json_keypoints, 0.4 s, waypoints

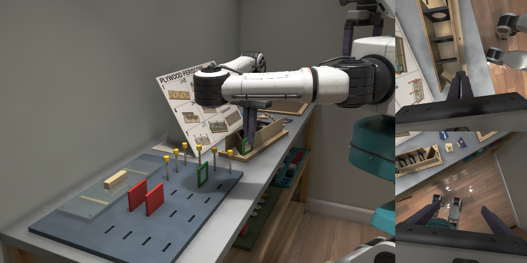R 335 -163 295, 0 0 -100, 0 -100 0, 128. L 412 241 63, 0 0 -100, -91 -41 0, 5. Base. Camera -464 907 483, 83 -45 -34, -48 -88 -2
{"right": {"points": [335.4, -163.0, 415.3, 335.4, -88.8, 295.4, 335.5, -236.8, 295.2]}, "left": {"points": [411.8, 240.8, 182.5, 400.7, 236.2, 62.5, 423.5, 246.3, 62.6]}, "base": [0.0, 0.0, 0.000]}

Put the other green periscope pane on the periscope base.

{"right": {"points": [335.8, -162.9, 415.3, 335.8, -88.7, 295.4, 335.9, -236.7, 295.2]}, "left": {"points": [412.1, 240.8, 180.6, 393.9, 233.1, 60.6, 430.4, 249.3, 60.7]}, "base": [0.1, 0.1, 0.000]}
